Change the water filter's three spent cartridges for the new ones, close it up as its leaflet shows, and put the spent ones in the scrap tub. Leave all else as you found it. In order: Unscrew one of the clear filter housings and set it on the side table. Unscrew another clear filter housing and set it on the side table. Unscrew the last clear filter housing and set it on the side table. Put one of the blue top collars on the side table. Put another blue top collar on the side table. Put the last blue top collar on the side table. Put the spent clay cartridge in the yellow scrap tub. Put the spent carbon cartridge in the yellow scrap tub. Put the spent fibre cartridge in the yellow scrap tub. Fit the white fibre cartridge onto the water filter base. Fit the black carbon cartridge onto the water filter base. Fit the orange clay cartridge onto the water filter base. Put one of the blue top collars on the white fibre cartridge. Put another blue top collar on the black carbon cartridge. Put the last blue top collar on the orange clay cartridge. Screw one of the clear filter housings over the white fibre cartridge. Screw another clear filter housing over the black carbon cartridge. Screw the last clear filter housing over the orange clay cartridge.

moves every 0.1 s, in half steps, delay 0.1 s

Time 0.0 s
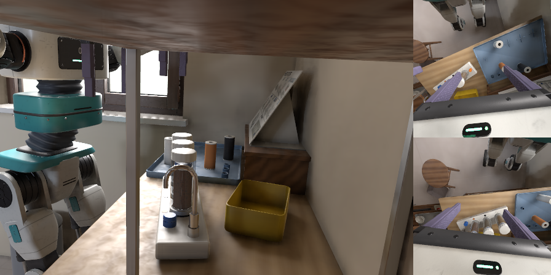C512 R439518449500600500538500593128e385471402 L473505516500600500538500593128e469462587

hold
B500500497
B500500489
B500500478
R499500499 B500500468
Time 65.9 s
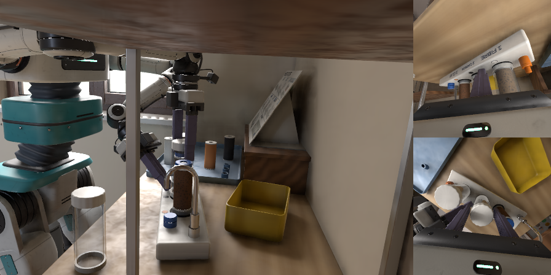C512 R487555447501600500540500408069e440486388 L479581455564567463550500587000e480498528

R501500499500590500500e499492499
R501500499501594501500
R500502500500596500500
R500502500500596500500e499494501
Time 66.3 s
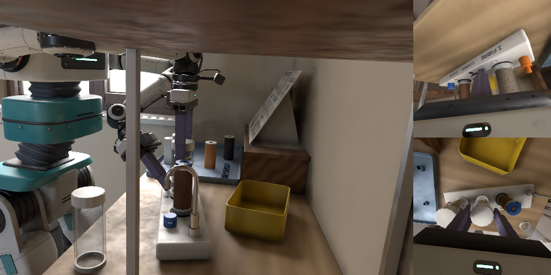C512 R488555447501600500477500403069e440485388 L479581455564567463550500587000e480498528

R500500500500596500500
R500500500500596500500
R500500500500596500500e501492501
R500502500501596501500
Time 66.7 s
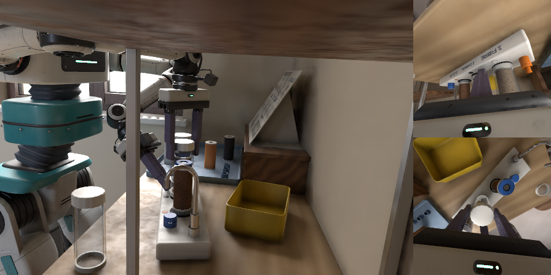C512 R487555447501600500418500443069e440484388 L479581455564567463550500587000e480499528

R500502500501596501500
R501502499500596500500e500492503
R501500499500596500500
R500500500500596500500
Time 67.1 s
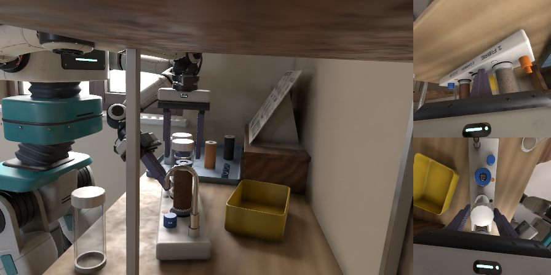C512 R487556446500600500401500512069e440483388 L479581455564567463550500587000e480498528

R501500499500596500500e500490503
R503502500500596500500
R501502501501596501500
R500502500501596501500e500492503
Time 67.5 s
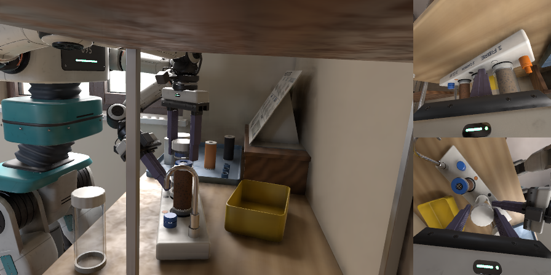C512 R487556446501600500434501575069e440481389 L479581455564567463550500587000e480499528

R501500499500596500500
R501500499500596500500
R501500499500596500500e500490503
R501500499500596500500
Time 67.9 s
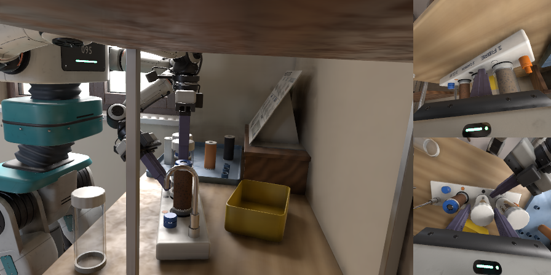C512 R487556447500600500501500600069e440480389 L479581455564567463550500587000e480499528

R500498500501596501500
R500500500501596501500e499490501
R500500500500594500500
R501502501500582500500
